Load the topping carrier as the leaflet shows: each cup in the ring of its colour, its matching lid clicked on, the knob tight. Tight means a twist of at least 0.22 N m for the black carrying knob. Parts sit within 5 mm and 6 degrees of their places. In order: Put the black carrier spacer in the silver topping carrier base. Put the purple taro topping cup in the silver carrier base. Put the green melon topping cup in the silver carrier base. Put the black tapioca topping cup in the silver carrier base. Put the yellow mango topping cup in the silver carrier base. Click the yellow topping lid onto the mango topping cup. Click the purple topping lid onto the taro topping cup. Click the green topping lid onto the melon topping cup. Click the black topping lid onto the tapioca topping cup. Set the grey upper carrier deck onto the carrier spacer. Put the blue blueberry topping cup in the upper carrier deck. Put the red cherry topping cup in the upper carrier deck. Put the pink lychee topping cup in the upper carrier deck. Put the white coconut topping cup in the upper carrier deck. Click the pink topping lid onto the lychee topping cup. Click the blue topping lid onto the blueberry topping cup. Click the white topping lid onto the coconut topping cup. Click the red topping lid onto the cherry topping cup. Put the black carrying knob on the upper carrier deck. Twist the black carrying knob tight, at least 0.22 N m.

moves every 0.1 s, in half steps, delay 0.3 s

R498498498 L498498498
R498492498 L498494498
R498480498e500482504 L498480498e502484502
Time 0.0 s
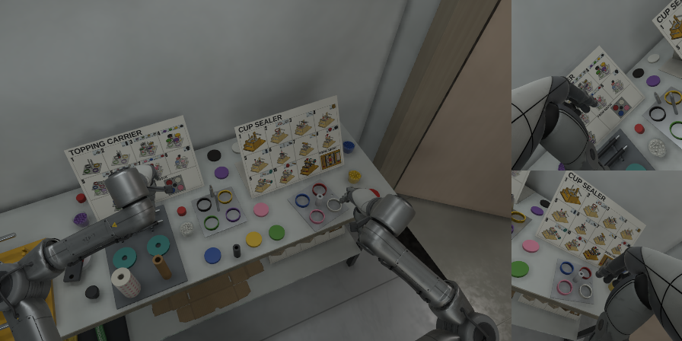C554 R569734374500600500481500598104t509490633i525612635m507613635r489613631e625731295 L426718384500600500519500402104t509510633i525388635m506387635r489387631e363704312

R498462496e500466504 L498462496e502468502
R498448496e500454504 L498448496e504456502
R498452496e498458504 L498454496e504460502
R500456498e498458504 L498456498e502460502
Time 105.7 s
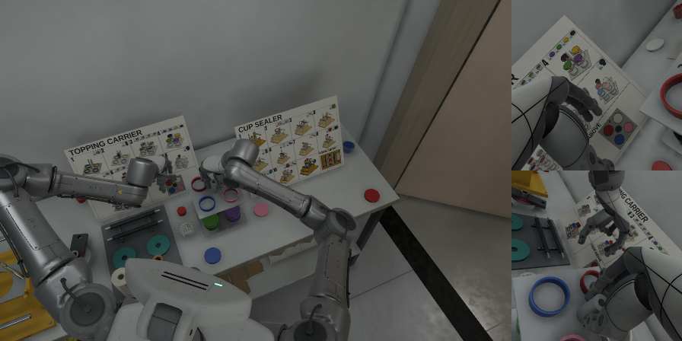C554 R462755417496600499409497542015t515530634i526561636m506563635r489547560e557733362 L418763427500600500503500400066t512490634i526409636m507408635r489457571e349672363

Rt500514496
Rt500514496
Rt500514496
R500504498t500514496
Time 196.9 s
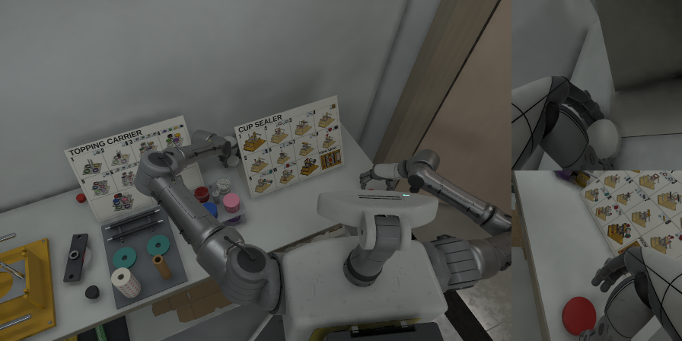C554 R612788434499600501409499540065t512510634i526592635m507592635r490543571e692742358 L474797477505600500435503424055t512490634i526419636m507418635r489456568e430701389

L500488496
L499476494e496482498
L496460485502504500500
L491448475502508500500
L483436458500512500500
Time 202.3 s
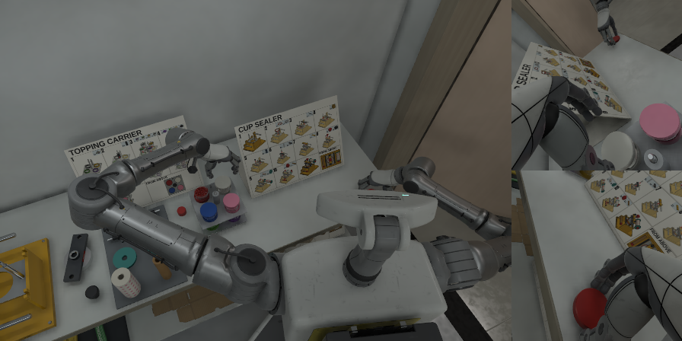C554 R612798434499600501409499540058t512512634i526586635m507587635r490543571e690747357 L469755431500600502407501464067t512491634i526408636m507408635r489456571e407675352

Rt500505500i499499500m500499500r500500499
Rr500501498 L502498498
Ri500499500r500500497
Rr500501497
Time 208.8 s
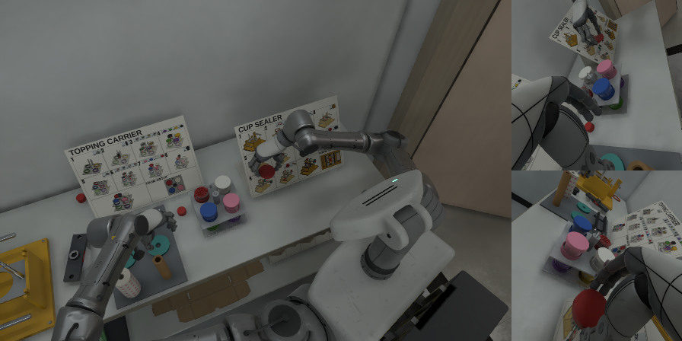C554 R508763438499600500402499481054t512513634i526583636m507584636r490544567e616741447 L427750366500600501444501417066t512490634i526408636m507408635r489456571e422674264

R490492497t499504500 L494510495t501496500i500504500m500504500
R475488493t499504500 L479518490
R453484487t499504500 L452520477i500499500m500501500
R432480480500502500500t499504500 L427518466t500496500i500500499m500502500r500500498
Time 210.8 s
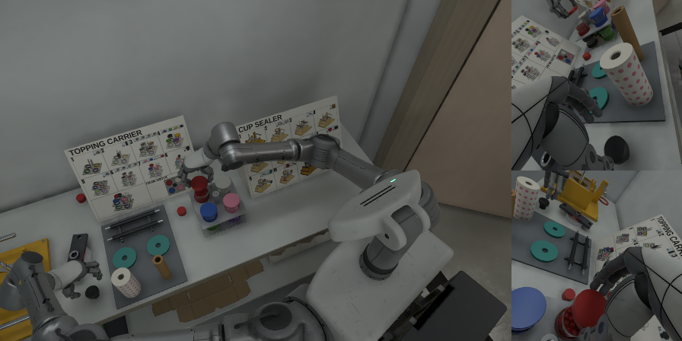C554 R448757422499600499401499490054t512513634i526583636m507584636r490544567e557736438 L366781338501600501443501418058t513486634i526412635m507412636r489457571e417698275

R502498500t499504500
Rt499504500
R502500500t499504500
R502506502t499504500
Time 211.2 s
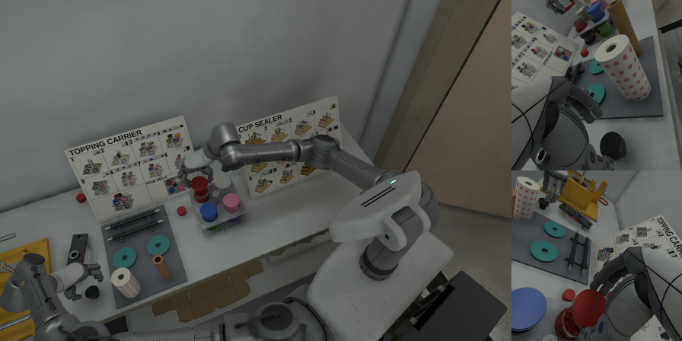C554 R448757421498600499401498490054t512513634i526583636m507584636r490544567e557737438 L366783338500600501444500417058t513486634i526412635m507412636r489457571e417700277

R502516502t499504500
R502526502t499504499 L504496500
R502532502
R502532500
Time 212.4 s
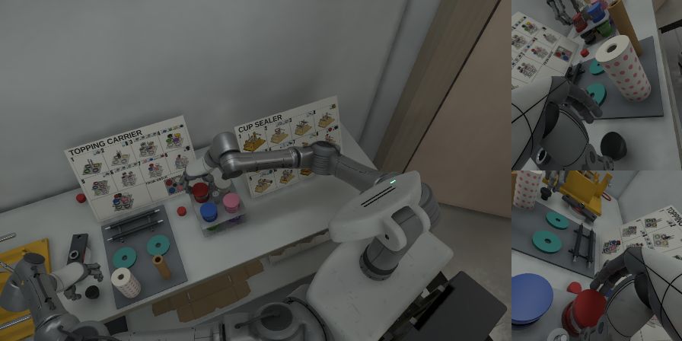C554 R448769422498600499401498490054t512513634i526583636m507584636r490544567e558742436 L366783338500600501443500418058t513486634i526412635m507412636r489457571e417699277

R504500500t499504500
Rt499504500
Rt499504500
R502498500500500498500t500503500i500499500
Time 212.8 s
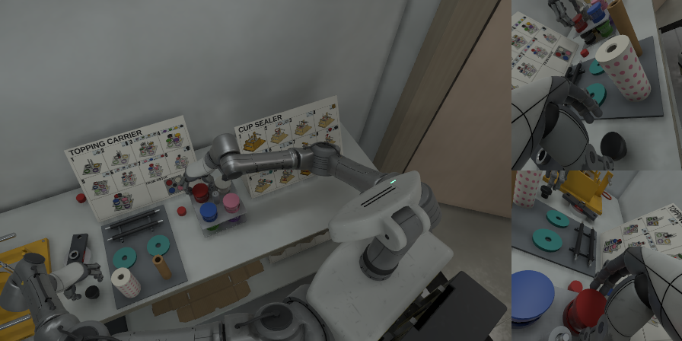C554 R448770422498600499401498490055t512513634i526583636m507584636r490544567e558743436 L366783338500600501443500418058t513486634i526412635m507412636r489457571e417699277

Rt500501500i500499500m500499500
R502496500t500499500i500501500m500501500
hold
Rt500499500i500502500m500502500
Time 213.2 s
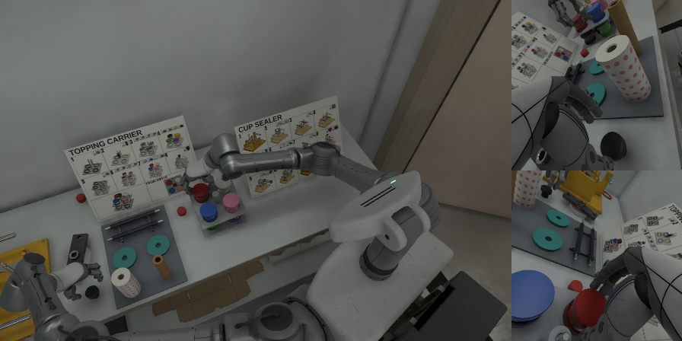C554 R448770422499600500401499490055t512513634i526583636m507584636r490544567e558743436 L366783338500600501443500418058t513486634i526412635m507412636r489457571e417699277

Rt500498500m500502500
R502494500t499496500i500504500m500504500
R502486500t499494500i500509500m500508500r500500502
R502480498t499496500r500499503
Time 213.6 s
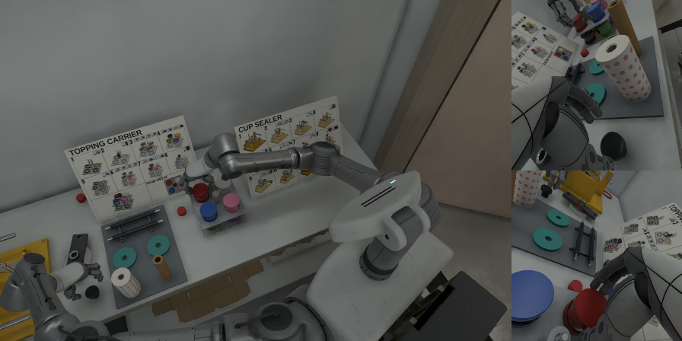C554 R448770422499600500401499490057t512511634i526585636m507585636r490544567e558743436 L366783338500600501443500418058t513486634i526412635m507412636r489457571e417699277

R504474498t500499500r500499503
R504470500t500502500
R502474500r500500501
R502482498
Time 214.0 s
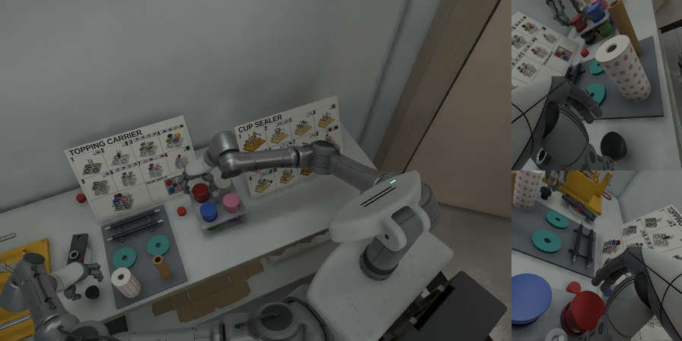C554 R448768422499600500401499490070t511506634i526593636m507593636r490544569e558742436 L366783338500600501443500418058t513486634i526412635m507412636r489457571e417699277

R502490498
hold
hold
R508500501t500499500m500499500
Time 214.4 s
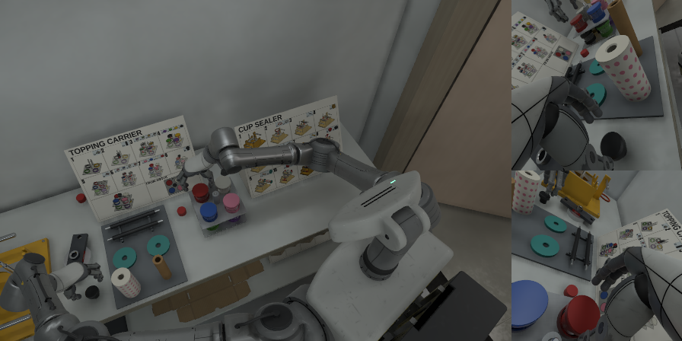C554 R448763422499600500401499490069t512508634i526594636m507594636r490544571e557739437 L366783338500600501443500418058t513486634i526412635m507412636r489457571e417699277

R514502502500500498500t500502500i499497500m500495500
R512502501t501506500i499493500m500492500
R506500501t502509500i500490500m500490500
R502500500t502509500i500489500m500489500
R502502500t502509500i500489500m500489500
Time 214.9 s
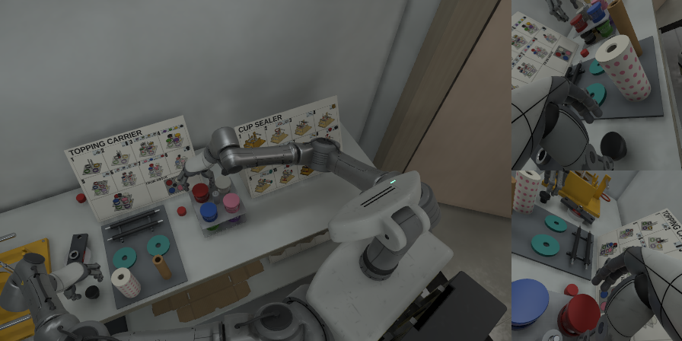C554 R449763422500600500401500490069t512508634i526593636m507592636r490544571e557739437 L366783338500600501443500418058t513486634i526412635m507412636r489457571e417699277

R504502500t502510500i500489500m500489500
R504504500t502510500i500489500m500489500
R504504500t502510500i500489500m500489500
R502506500t502510500i500494500m500494500
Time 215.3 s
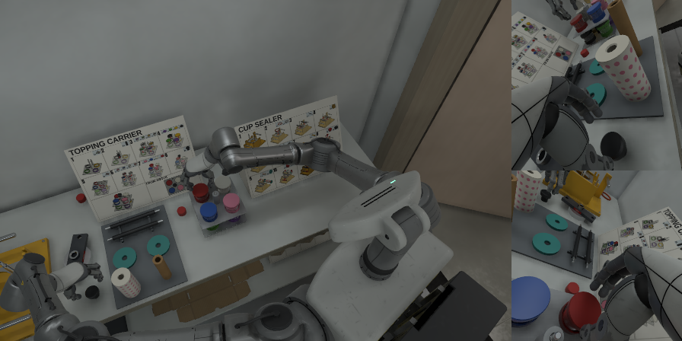C554 R449764423500600500401500490045t513518634i526581636m507579636r490544571e558739437 L365783338500600501443500418058t513486634i526412635m507412636r489457571e417699277

R502506500t502510500i500493500m500495500
R502506498t500502499i500497499m500497499
R502504498t500501499i500495499m500496499r500500498
R498502500t500501500i500499500m500499500r500500501
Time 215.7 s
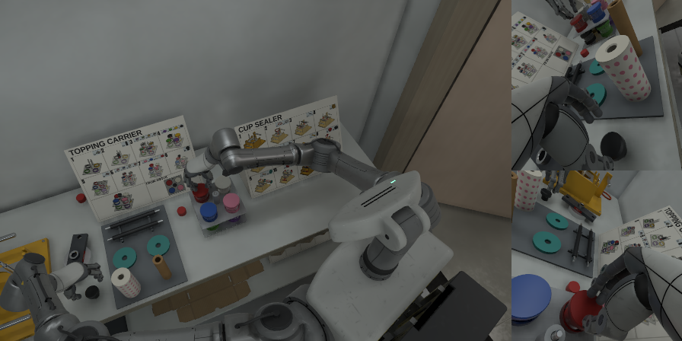C554 R449765423500600500401500490021t515530634i526568636m507566636r490544571e558740437 L366783338500600501443500418058t513486634i526412635m507412636r489457571e417699277

R494500499t500503500i500499500m500499500r499500500
R492498499r500500499
R492496499t500500501m500501500r500500501
R496496500t500501500m500500499r500500501
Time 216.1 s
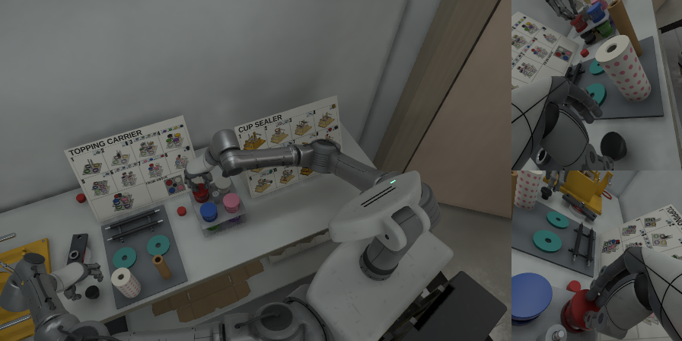C554 R449767423500600500401500490012t516534634i526563635m507563635r490544570e558741437 L366783338500600501443500418058t513486634i526412635m507412636r489457571e417699277

Rm500501500
R504500500
R506502499
R508504499
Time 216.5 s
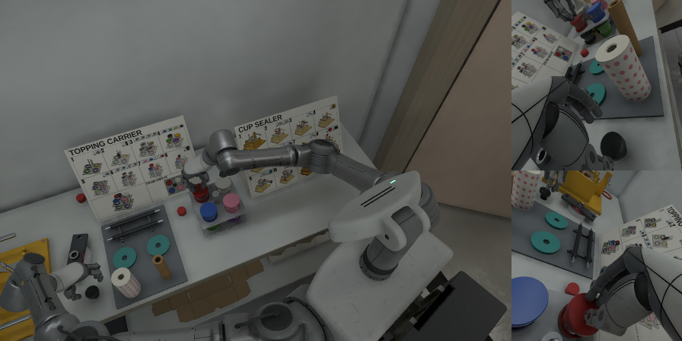C554 R447767423500600500401500490011t516536635i526563635m507563635r489543571e556740436 L365783338500600501443500418058t513486634i526412635m507412636r489457571e417699277

R508506499
R506506499
R506506501i500501500
R504504500t500499501
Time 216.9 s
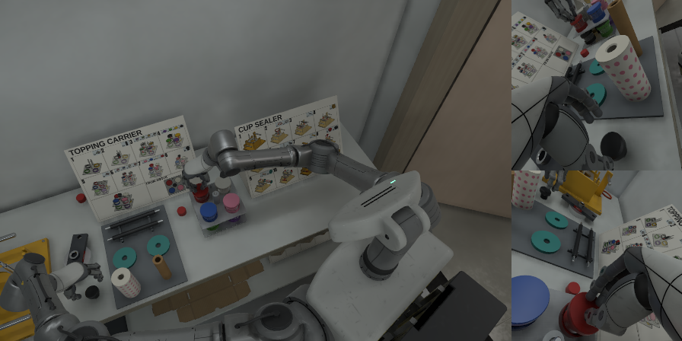C554 R447767423500600500401500490010t516537634i526563635m507564635r489544571e557741436 L366783338500600501443500418058t513486634i526412635m507412636r489457571e417699277

hold
hold
R504498500 L500512498
R504492500 L498528496t500498500i500502500m500502500
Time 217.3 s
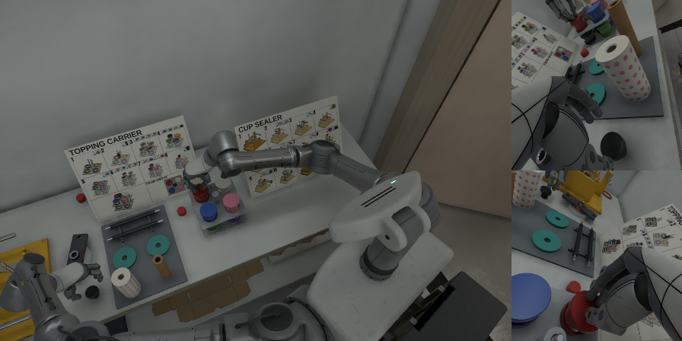C554 R448768423500600500401500490009t517539634i526564635m507564635r489544571e557741436 L366783338500600501443500418058t513486634i526412635m507412636r489457571e417699277

R504480500t500497500 L498538496t501495500i500505500m500505500
R506470499t500499500 L500534498m500505500
R524462501 L504526498t501496500i500505500m500505500
R548460503 L504516498t501496500i500505500m500505500
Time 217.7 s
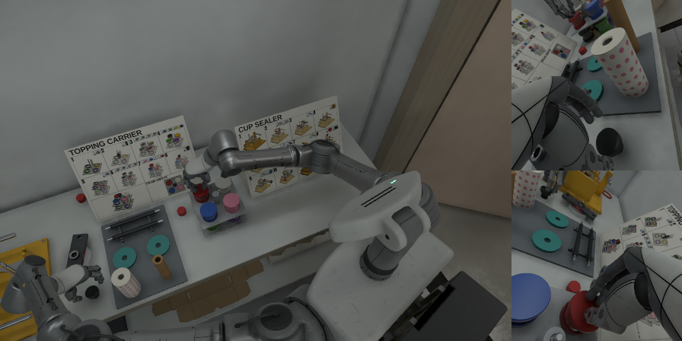C554 R448767423500600500401500490010t516538635i526564635m507564635r489544571e557741436 L365787338500600501443500418057t513485634i526413635m507413636r489457571e417702278

R576468508 Lm500505500
R597484513 Lt501497500i500504500m500505500
R609502516 L504496500t501497500i500504500m500505500
R611516516 Lt501496500i500504500m500505500
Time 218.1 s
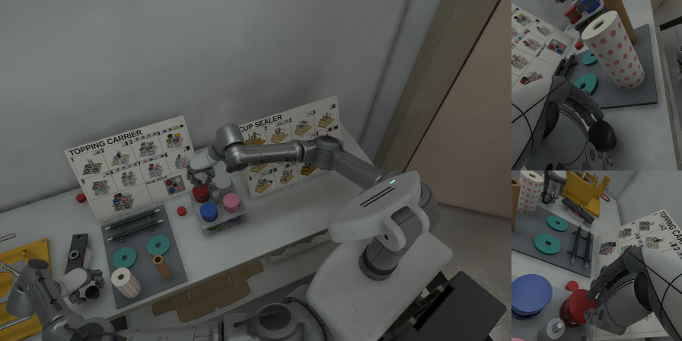C554 R454760423500600500401500490011t516537634i526564635m507564635r489544571e560739439 L365793337500600501443500418044t514480634i526419635m507420636r489457571e417706280

R611524516 Li500504500m500506499
R613528516 Lt500501500i500504500m500500499
R611534516 Lt500497500i500501500m500502499
R605538516 Lt501490498i499502499m500505498r500500498
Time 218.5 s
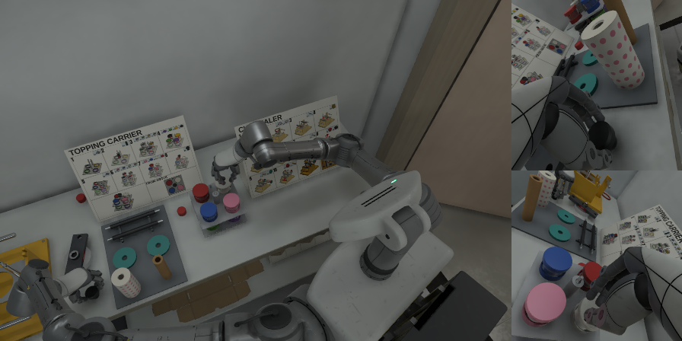C554 R476761426499600500400499490011t516537634i526564635m507564635r489544571e579743445 L365793337500600501443500418038t514478634i526424635m507424636r489457571e417706280

R589538512 Lt502483497i499504499m500508498r500500497
R571536510 Lt501487497m500506498r500500497
R547528507 Lt501488498m499507498r500500497
R530518503 Lt501489498i499506499r500500497
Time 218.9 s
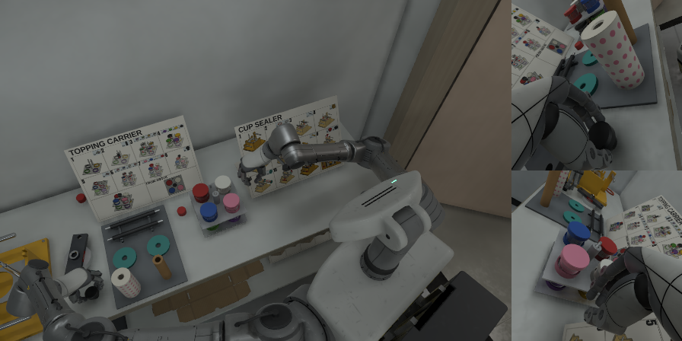C554 R498768430499600500400499490011t516537634i526564635m507564635r489544571e602747445 L365793337500600501443500417036t514477634i526425635m507425635r489456570e417707280

R516508502 Lt501489498r500500497
Lt501488498r500500497
Lt500488498r500499497
Lt500488498r500499497
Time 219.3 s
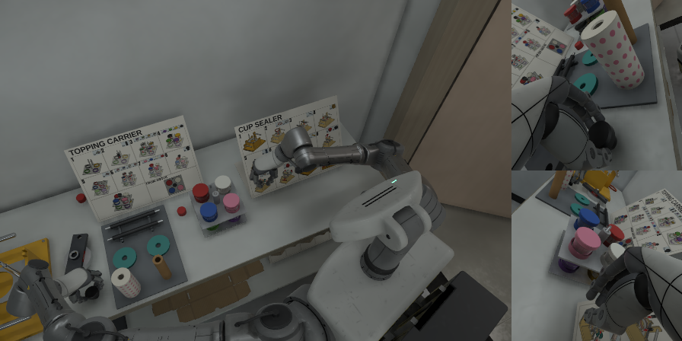C554 R507773431500600500401500490011t516537634i526564635m507564635r489544571e615749444 L365793337500600501444500417035t514476634i526425635m506425635r489456566e417707281

Lt500488498r500499497
Lt500488498r500499498
L504496500t500488498
Lt500488498r500498499
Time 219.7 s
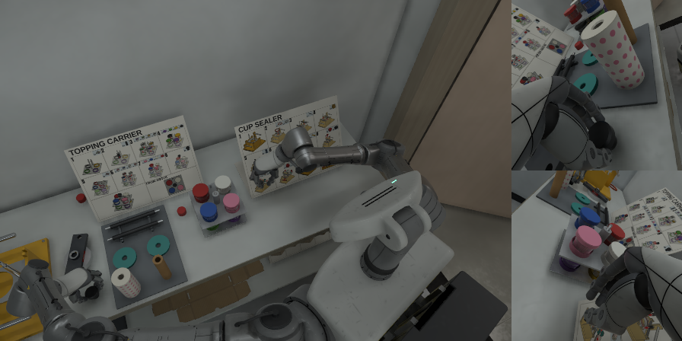C554 R507773431500600500401500490011t516537634i526564635m507564635r489544571e615749444 L365793337500600501443500418035t514476634i525425635m506425635r489455563e417707281

L504496498t500488498
L504496498t500488498
Lt500488498
Lt500488498
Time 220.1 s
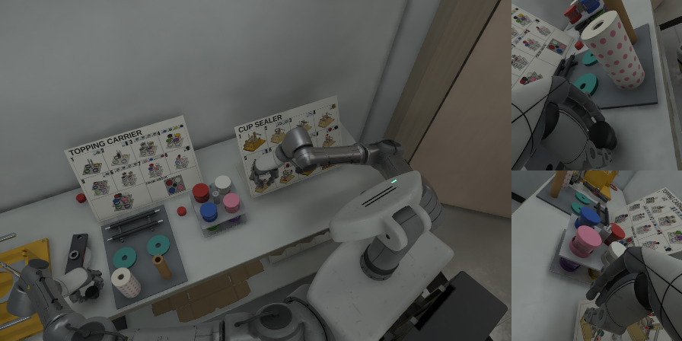C554 R507773431500600500401500490011t516537634i526564635m507564635r489544571e615749444 L365793338500600501443500418035t514476634i525425635m506425635r489454561e417707280

L504492500t500488498
L504486500t500488498
L504476500t499488498
L504464500t499488497
L508446503t499488497m501506499
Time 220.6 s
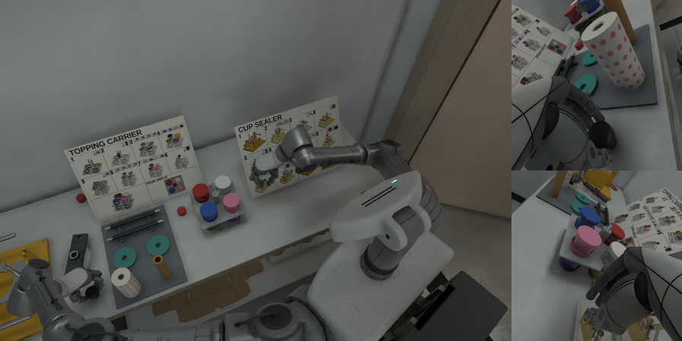C554 R507773431500600500401500490011t516537634i526564635m507564635r489544571e615749444 L365792337500600501443500418035t514476634i525425635m506425635r489453560e417706280

L515424510t499488497e500452486
L530410519t499488498e500438480
L550408536t499487498m500507498
L567420552t499486497
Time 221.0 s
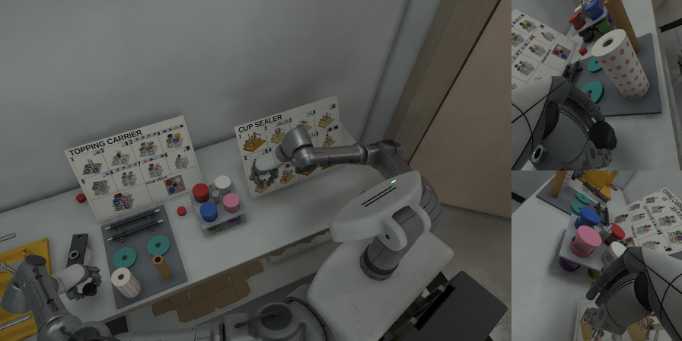C554 R507773431500600500401500490011t516537634i526564635m507564635r489544571e615749444 L366784338500600501444500417035t514476634i525425635m507425636r489453560e417702277

L576434563t499484496i499507498m499508497
L579448567t499483496m499509497
L583458567t499483496i499508498e503470508
L585464566t499483496
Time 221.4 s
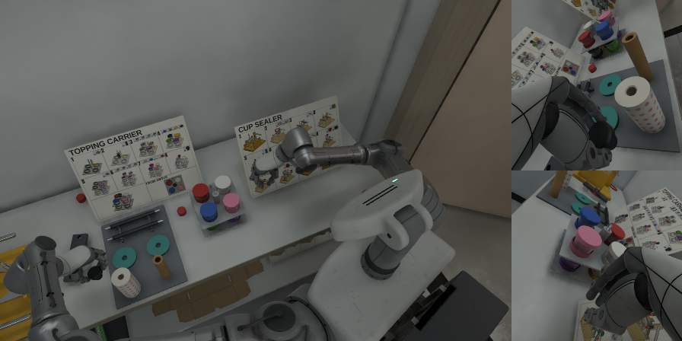C554 R507773431500600500401500490011t516537634i526564635m507564635r489544571e616748443 L376766347499600500444500417035t514476634i525425635m507425636r489453560e418689271

L589468566t499483496
L589472566t499483496
L589476568t499483496e498482532
L589480568t499483496e497482542
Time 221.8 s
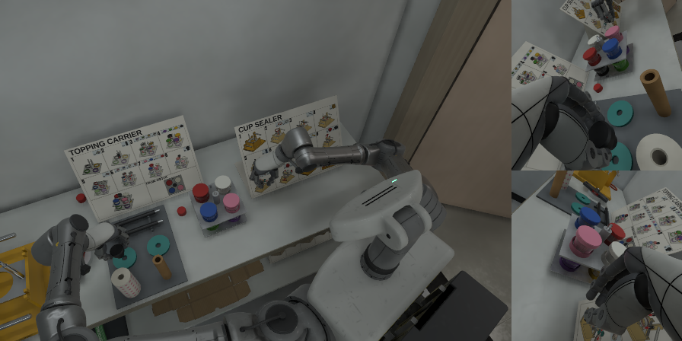C554 R507773431500600500401500490011t516537634i526564635m507564635r489544571e615749443 L393758361499600500444500417035t514476634i525425635m507425636r489453560e419682270

L591482570t499483496e497488546
L591486568t499483496e498488552
L589488568t499483496
L589490568t499483496
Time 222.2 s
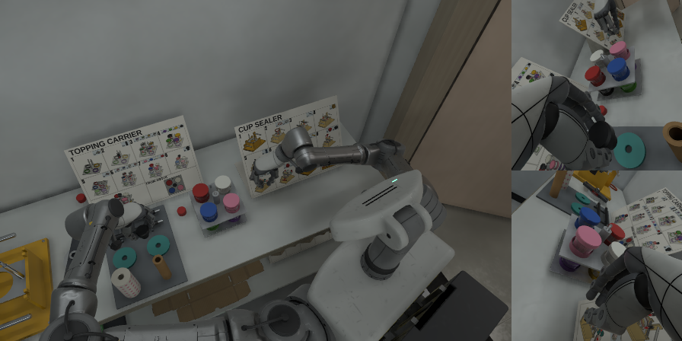C554 R507773431500600500401500490011t516537634i526564635m507564635r489544571e615749443 L412754375499600500444500417035t514476634i526425635m506425636r489453560e419678275

L589492568t499483496
L587496568t499483496e506488575
L587498570t498483496e509488579
L589500570t498483496e513490584
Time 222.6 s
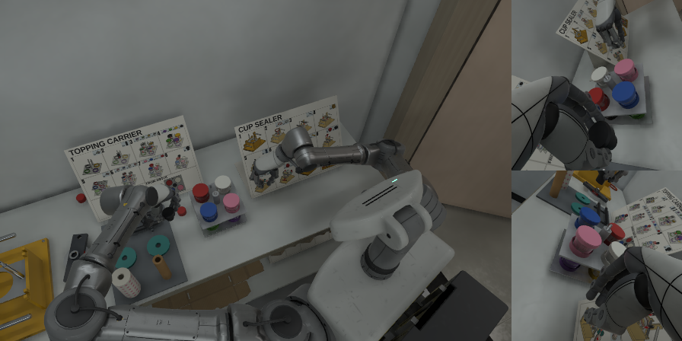C554 R507773431500600500401500490011t516537634i526564635m507564635r489544571e615749443 L430752390500600500444500417035t514476634i526425635m506425636r489453560e419675286

L589502568t498483496e518492589
L582502563t498483496e521492583
L571504554t498483496e520498573
L552504540t498483496e516502554
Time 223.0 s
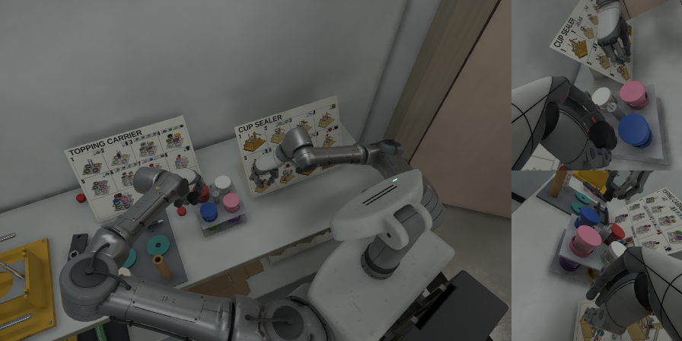C554 R507773431500600500401500490011t516537634i526564635m507564635r489544571e615749443 L449752405500600500443500418035t514476634i526425635m506425636r489453560e421672302

L531504526t498483496e512504538
L515502514t498483496
Lt498483496
L502498498t498483496
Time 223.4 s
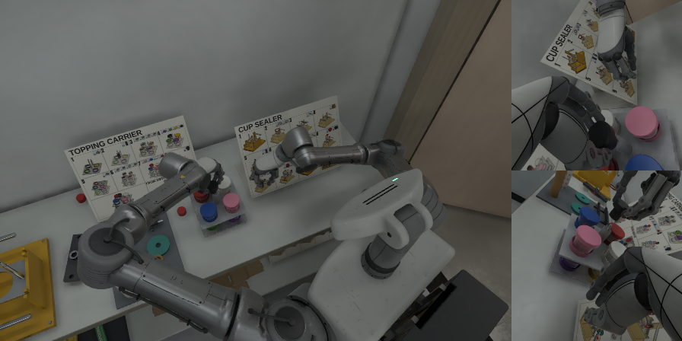C554 R507773431500600500401500490011t516537634i526564635m507564635r489544571e615749443 L462753416500600500443500418035t514476634i526425635m506425636r489453560e425670317

Lt498483496
Lt498483496
Lt498483496
Lt497483496
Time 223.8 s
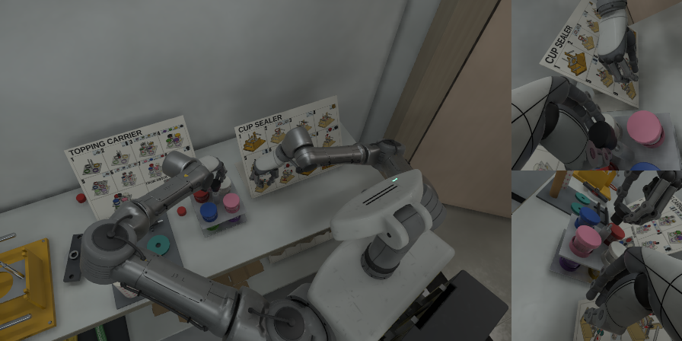C554 R507773431500600500401500490011t516537634i526564635m507564635r489544571e615749443 L463754417500600500443500418035t514476634i526425635m506425636r489453560e426670319

L498500496t497483496
Lt497483496
Lt497483496
L500498498t497483496
Lt497484496
Lt497483496
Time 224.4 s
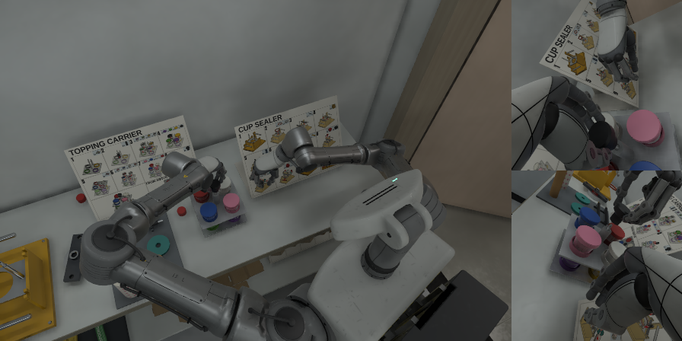C554 R507773431500600500401500490011t516537634i526564635m507564635r489544571e615749443 L463754417500600501443500418035t514476634i526425635m506426636r489453560e426670319

L500504498t497483496
L500508498t497483496
L500510498t497483496
L500510498t497483496
L502510498t497483496
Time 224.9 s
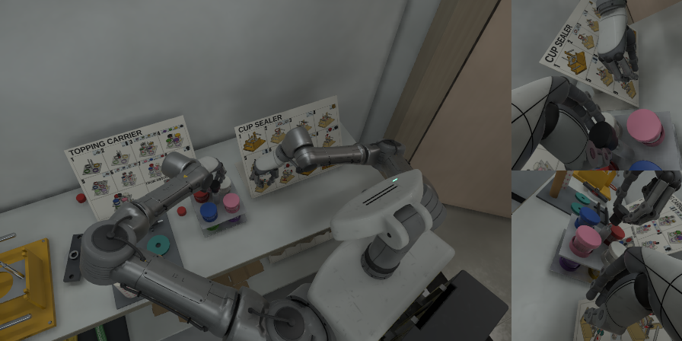C554 R507773431500600500401500490011t516537634i526564635m507564635r489544571e615749443 L463754417500600500443500418035t514476634i526425635m506426636r489453560e426670319

L502508498t497483496
L502506498t496483496
L502508496t496483496
L502508496t496483496
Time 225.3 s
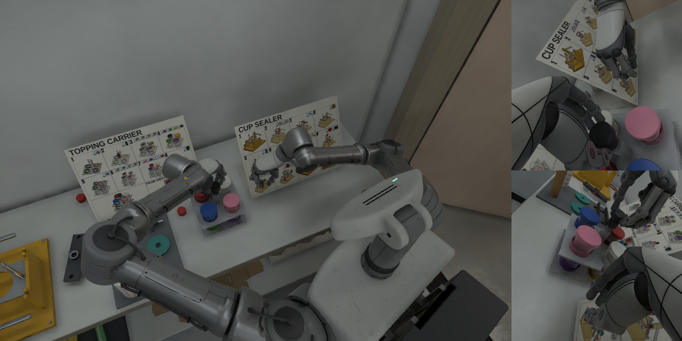C554 R507773431500600500401500490011t516537634i526564635m507564635r489544571e615749443 L463757417500600500443500418035t514476634i526425635m506426636r489453560e425672320

L502510498t496483496
L502508498t496483496
L502498498t496482496i499506499m501506498
Lt496482496
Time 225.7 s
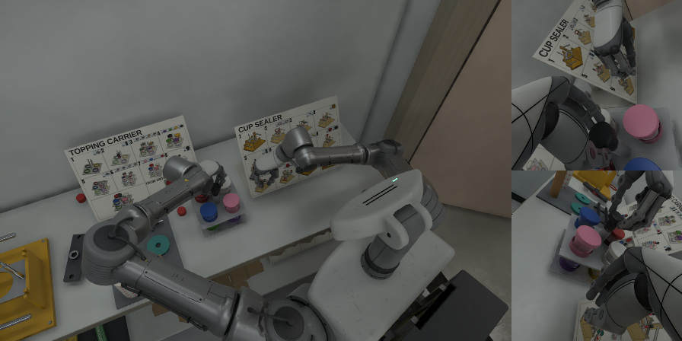C554 R507773431500600500401500490011t516537634i526564635m507564635r489544571e615749443 L462759417500600500444500417035t514477634i526426635m506426635r489453560e425673320

Lt496482496
Lt496482496
Lt496482495
Lt496482495
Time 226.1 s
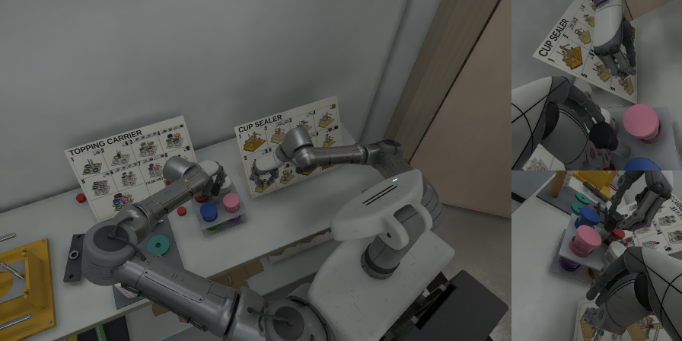C554 R507773431500600500401500490011t516537634i526564635m507564635r489544571e615749443 L462759417500600501444500417035t514477634i526426635m507426635r489453560e425673320

L502498498500506500500t496482495
L502500498498532502500t496482496e491554507
L502500498498564502500t496482496
L502500498500590500500t496482496
L502500498500604498500t496482496
L504500498498612500500t496483496e540560593
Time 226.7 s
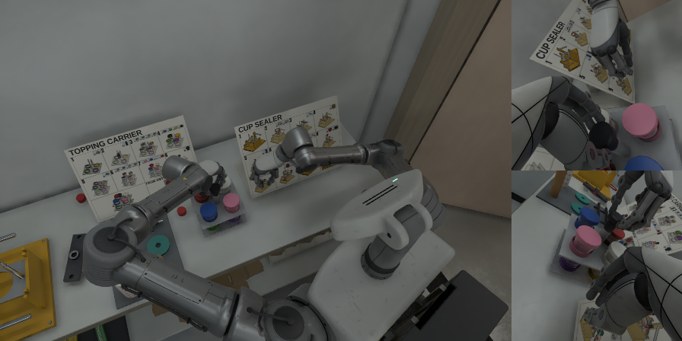C554 R507773431500600500401500490011t516537634i526564635m507564635r489544571e615749443 L462759417499600500436500423035t514477634i526426635m507426635r489453560e424677320

L504500498498614500500t496483496
L504500498498616500500t496483496
L502500496498614502500t496483496e575504605
L502500496498606502500t496483496
